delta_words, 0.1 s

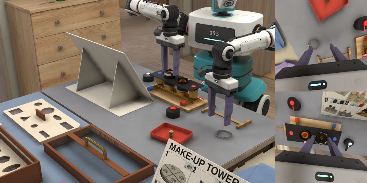R 122 677 1718, 0 100 0, -63 0 78, 59. L 279 734 1377, 0 100 1, -50 -1 87, 77. Base. Camera 791, -1 41 91, 100 3 0

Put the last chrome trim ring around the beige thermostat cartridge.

R right 0 tipaway 0 close 10 L right 11 down 15 near 27 ccw 7 B500500500
